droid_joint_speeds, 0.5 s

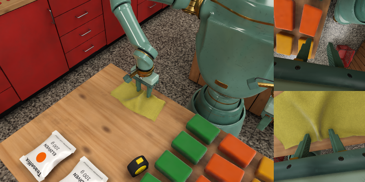R joints -55 132 43 126 105 -68 -90, 409 -239 21, 0 0 -100, 2 -100 0, 44. L joints 103 54 -77 135 144 -123 36, 368 201 173, 0 0 -100, -100 -2 0, 38. Torso joints 248. Camera 914 146 750, -50 -42 -75, -64 76 0

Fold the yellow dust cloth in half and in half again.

[-0.05, 0.08, 0.12, -0.30, 0.24, -0.06, -0.24, 0.59, -0.01, 0.00, 0.00, 0.00, -0.01, 0.00, 0.00, 0.65, 0.003]
